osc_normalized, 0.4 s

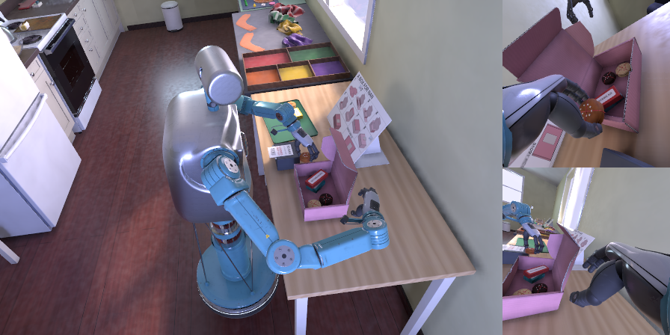R 507 -254 218, -12 60 -79, 61 67 42, 57, tips 15 11 124, 21 82 126, 4 83 125. L 411 123 120, 8 -9 -99, -67 74 -12, 51, tips 15 -13 124, 21 -78 126, 4 -79 125. Base. Camera 133 -968 1166, 2 72 -70, 99 -11 -9

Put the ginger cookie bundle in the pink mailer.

[0.000, 0.000, 0.000, 0.000, 0.000, 0.000, -0.18, 0.000, 0.000, 0.000, 0.000, 0.000, 0.000, 0.000, 0.000, 0.000, 0.027, -0.597, -0.025, 0.068, 0.067, -0.006, 0.25, 0.000, 0.000, 0.000, 0.000, 0.000, 0.000, 0.000, 0.000, 0.000, 0.000, 0.000, 0.000]
